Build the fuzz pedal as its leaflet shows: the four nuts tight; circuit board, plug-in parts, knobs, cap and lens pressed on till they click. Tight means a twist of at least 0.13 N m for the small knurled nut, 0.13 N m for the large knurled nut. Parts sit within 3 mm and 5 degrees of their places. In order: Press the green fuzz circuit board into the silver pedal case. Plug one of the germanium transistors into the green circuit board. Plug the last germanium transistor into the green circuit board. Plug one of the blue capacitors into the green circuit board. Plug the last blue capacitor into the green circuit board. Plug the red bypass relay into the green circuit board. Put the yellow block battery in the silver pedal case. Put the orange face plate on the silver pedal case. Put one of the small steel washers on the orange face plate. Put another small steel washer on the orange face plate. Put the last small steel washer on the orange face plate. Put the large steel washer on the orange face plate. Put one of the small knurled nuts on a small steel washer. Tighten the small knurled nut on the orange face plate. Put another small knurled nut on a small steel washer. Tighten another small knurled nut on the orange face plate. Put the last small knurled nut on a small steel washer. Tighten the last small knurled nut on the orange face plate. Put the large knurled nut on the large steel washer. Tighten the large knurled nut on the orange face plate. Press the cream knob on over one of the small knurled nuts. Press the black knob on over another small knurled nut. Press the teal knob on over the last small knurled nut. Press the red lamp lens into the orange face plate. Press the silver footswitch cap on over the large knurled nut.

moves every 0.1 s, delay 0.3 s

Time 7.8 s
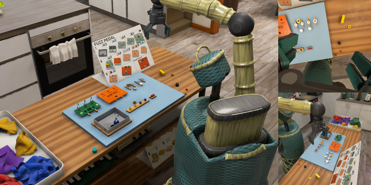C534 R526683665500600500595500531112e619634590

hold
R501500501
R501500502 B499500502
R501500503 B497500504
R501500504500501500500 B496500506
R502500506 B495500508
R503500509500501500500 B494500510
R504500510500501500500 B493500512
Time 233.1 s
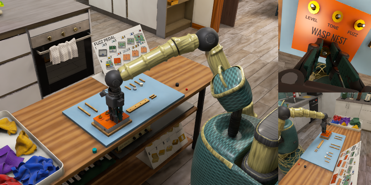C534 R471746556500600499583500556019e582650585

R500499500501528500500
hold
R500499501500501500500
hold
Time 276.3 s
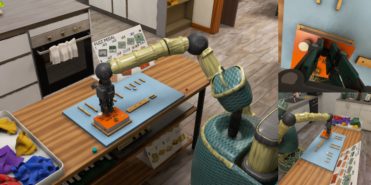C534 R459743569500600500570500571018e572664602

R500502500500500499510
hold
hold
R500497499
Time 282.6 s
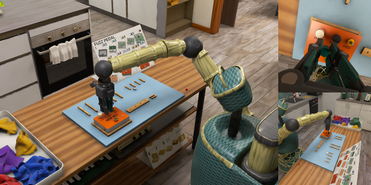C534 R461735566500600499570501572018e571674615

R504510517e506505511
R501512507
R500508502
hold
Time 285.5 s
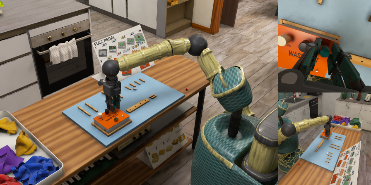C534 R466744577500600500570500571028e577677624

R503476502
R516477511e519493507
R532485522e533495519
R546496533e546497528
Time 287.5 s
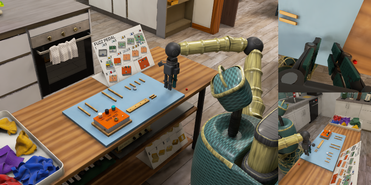C534 R549748637499600499570501571028e668696657

R525505518e523518499
R516507512
R509509506
R503505502
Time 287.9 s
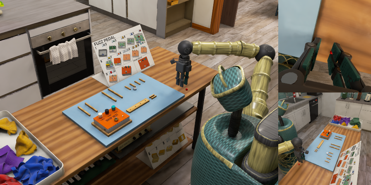C534 R567751650499600499570501571028e687707657

R501501500
hold
hold
hold
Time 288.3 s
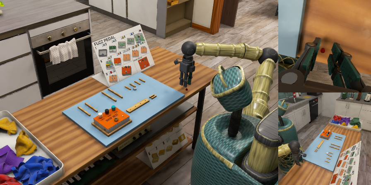C534 R572754653500600500570500571028e691712657

hold
R499499499
hold
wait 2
R499509499500500500494
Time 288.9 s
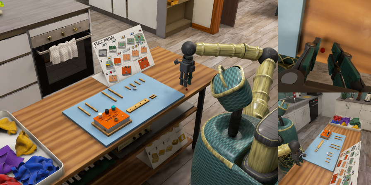C534 R572754653500600500570500571028e691711657

R499518499
R500519499
R500514499
R500507499
hold
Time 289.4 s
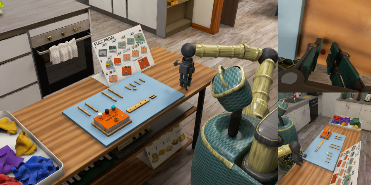C534 R572759653500600500570500571022e691713658

hold
R500500500500500500478
hold
hold
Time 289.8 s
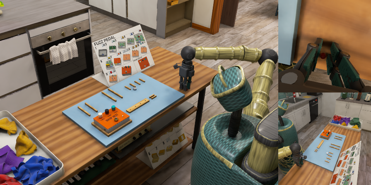C534 R572761653500600500570500571022e692714658

hold
R499499499
hold
hold
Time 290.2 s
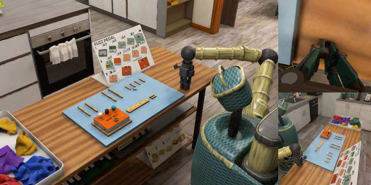C534 R572761653500600500570500571012e692714658

hold
R498489498
R494480494
R481482482e480483501
R466490471e466477503
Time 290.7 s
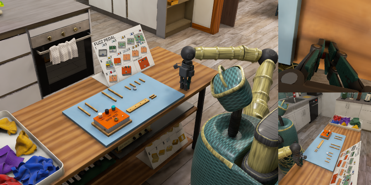C534 R572760653500600500570500571012e691713658

R456494464e455470502
R452492460e449468500
R450492457e446468498
R449492456e444470495
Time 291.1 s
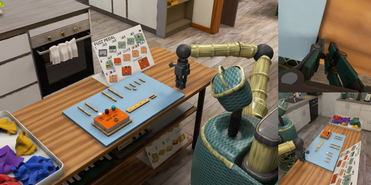C534 R559754642501600500570499571012e678703658

R449492457e443472492
R449493457e442475489
R450493458e443477487
R450492458e443479485
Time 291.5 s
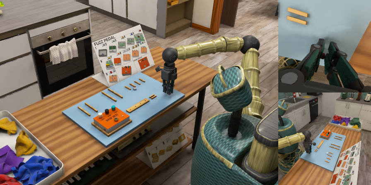C534 R538751623501600500570499571012e653689656

R450492457e443481482
R449492457e443484479
R449492457e444486477
R450491458e445488475
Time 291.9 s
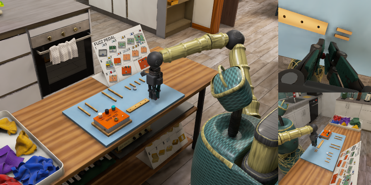C534 R517748605501600500570499571012e627679648

R451492459e447491473
R453492461e451493473
R457493464e456496474
R463494469e463497477
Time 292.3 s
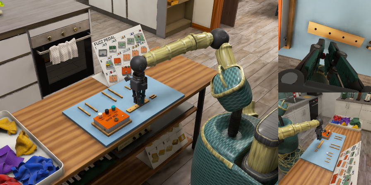C534 R496744586501600500570499571012e603674637

R470495476e470499480
R476496481e477499484
R485501487e485501490
R492505493e492502496
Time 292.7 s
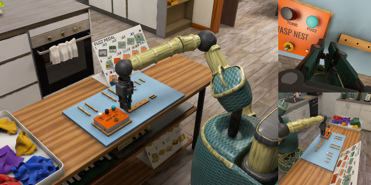C534 R481742574501600500570499571012e589673628

R497505498
hold
hold
hold
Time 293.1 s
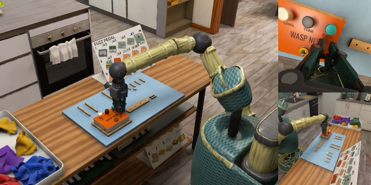C534 R475743569500600500570500571012e582673623

hold
hold
R501500500
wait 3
R502500495
R505501492
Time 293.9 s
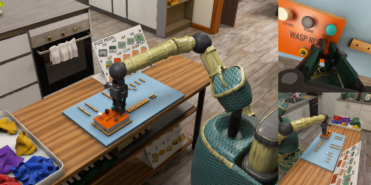C534 R475743569500600500570500571012e582673624

R504503494
R501505498
R500507500
R500507500
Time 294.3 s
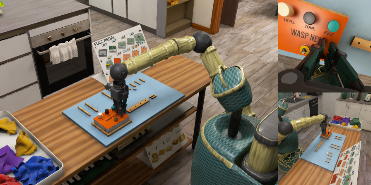C534 R477743567500600500570500571012e582672623

R500507500e498504503
R500507500e498504503
hold
hold
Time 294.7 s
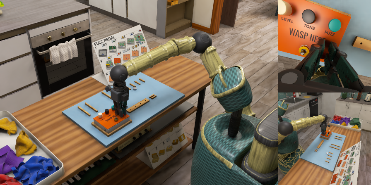C534 R477746567500600500570500571012e582673624

hold
R500503501501500500514
R500502501501500500509
R500502500
hold
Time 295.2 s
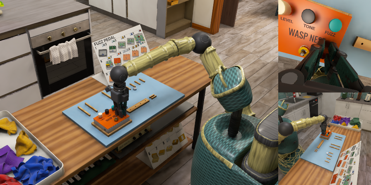C534 R477746567500600500570500571013e582673624

R500498500
R500487501
R501477503500497500516e506496500
R505476516500485500500e510504513
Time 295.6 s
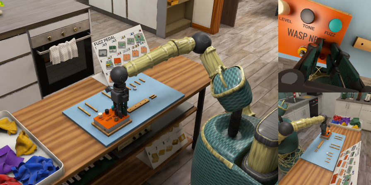C534 R477747567500600500570500571021e582673624

R508483532500472500500e514515526
R511493543500461500500e515525535
R512502543500454500500e514531537
R511506540500451500500e512532535
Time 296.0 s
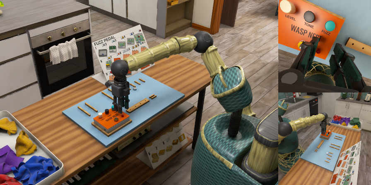C534 R478739572500600500559500581037e584673625

R509507537500451499500e510531530
R509506534501451500500e510529526
R509506533501451500500e511529524
R510505533501451500500e510528522
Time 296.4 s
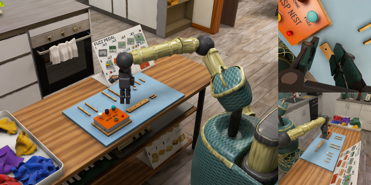C534 R483739592500600499485500599037e591688644

R509506533500451499500e510528521
R508506533500452499500e510526519
R508506532501452500500e510525517
R509506532501452500500e512524516
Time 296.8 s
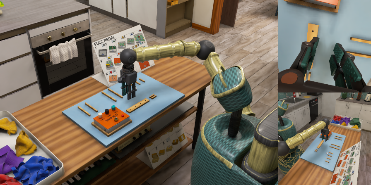C534 R487741604500600500429500570037e595698652

R509506533500453500500e512523514
R509506534500454500500e513521513
R511506537501454500500e514522513
R511506538501457500500e515516511
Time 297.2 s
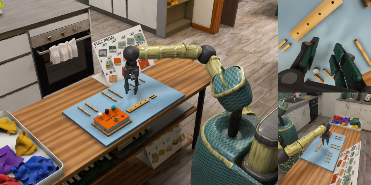C534 R491744620500600500400500498037e601711661

R510506535500465500500e518502506
R507505527500474500500e518489501
R505506517501484500500e513488499
R502508509501492500500e507493499
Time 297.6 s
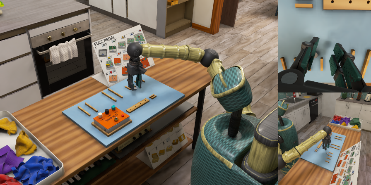C534 R494747635500600500416500445037e606718665

R501505504500497500500e502496499
Re501499500
hold
hold
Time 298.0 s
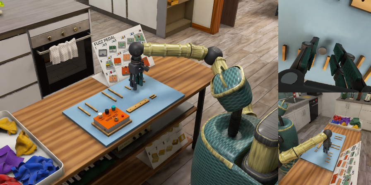C534 R496750642500600500430500428037e612714665

R500510500500500500493
R500518500
R500519500
R500513499
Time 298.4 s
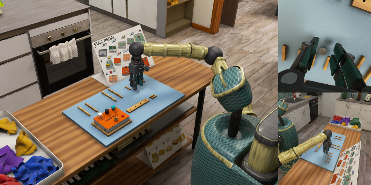C534 R496751642500600500430499428037e612715666

R500506499
hold
hold
R500500499500500500470
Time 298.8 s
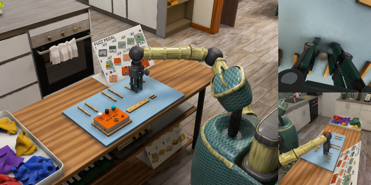C534 R496757642500600500430499428030e613717667

hold
hold
hold
hold
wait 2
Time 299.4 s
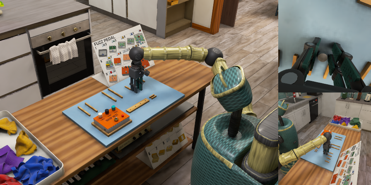C534 R496757642500600500430499428030e613717667

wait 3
R499488495e497497498
R498478488e494491495
R494479470e487487492
R489486452e479486489
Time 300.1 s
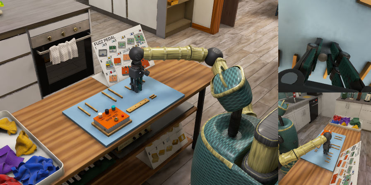C534 R496757642500600500430499428022e613717667

R486490440e472485486
R485489435e469484483
R485488432500500500500e467482480
R485488431e465483478
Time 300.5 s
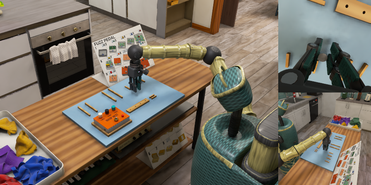C534 R493749626500600500430500428022e604710662

R485488431e465482475
R486488430e464483473
R486488432e464483471
R485489435e465483469
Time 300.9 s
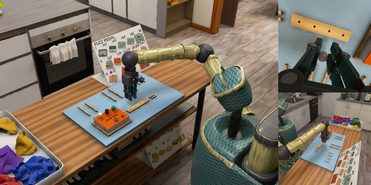C534 R487744597500600501430500429022e590702652

R486490441e469486470
R488492448e473489472
R491494458e479491477
R493497467e483494482
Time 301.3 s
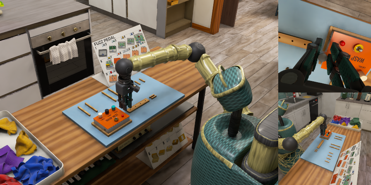C534 R481739568500600501430501429022e575695638

R495504480
R498509491
R500507498
hold
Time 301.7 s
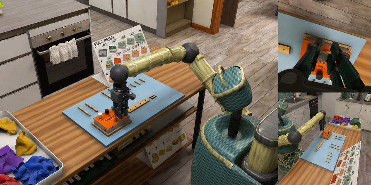C534 R478737551500600500430500428022e567692630

R500500500
hold
R499500500
R496500504
R493500507
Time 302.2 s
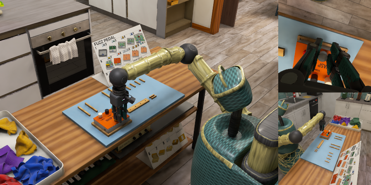C534 R477740550500600500430500429022e567693630

R493500508
R495500506
R497502503
R499505501
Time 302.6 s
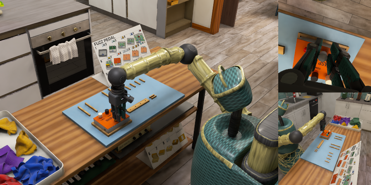C534 R475740553500600500430500429022e566693630

R500507500
R500507500e498506503
R500507500
R500507500
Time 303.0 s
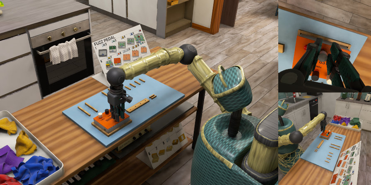C534 R474742554500600500430500428022e566694630

R500505499
hold
hold
hold
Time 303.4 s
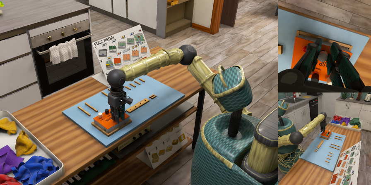C534 R474743554499600500430500429022e566695631

R500503500500500499514
R500503500500500499507
hold
hold
R500497500
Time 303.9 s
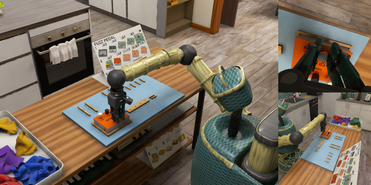C534 R474744554500600501430500429029e566695631

R499488499
R499477499500500500531
R500465499e503488493
R500459500e503487492
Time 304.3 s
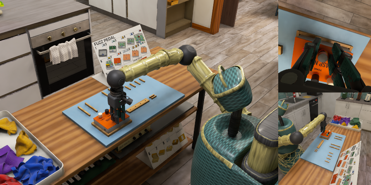C534 R474744554500600500430500429029e566695631

R500460501e504486491
R500463500e504486490
R500471500
R500479500500500500500
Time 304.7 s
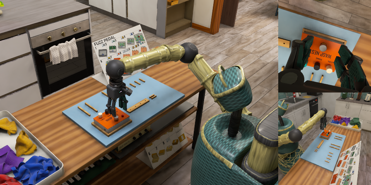C534 R474726554500600500430500429060e567688627

R500488499
hold
hold
hold
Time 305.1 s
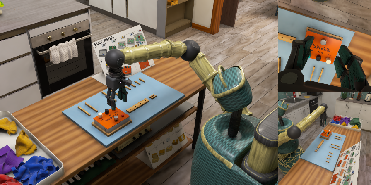C534 R474717553500600500430500429060e568684624

hold
hold
hold
hold
